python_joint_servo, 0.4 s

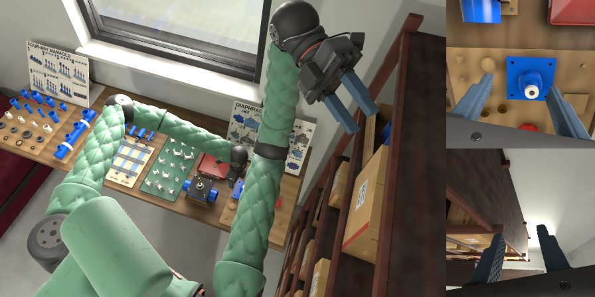R joints 86 -10 -2 106 40 89 73, 423 -306 1091, -63 -76 -13, 4 -20 98, 40. L joints 83 25 -110 102 -102 69 -17, 698 -6 146, -1 0 -100, 99 -11 -1, 68. Torso joints 842. Base. Camera 46 -250 1482, 49 23 -84, 44 -90 1
right.servo_j([1.509, -0.171, -0.036, 1.844, 0.695, 1.562, 1.269])
right.gripper.move(0.040)
left.servo_j([1.442, 0.441, -1.916, 1.772, -1.778, 1.209, -0.292])
left.gripper.move(0.068)
torso.move(0.842)
base.move(0.000, 0.000, 0.000)

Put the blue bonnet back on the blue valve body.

right.servo_j([1.506, -0.171, -0.038, 1.847, 0.694, 1.562, 1.268])
left.servo_j([1.380, 0.341, -1.918, 1.631, -1.808, 1.176, -0.121])
torso.move(0.844)
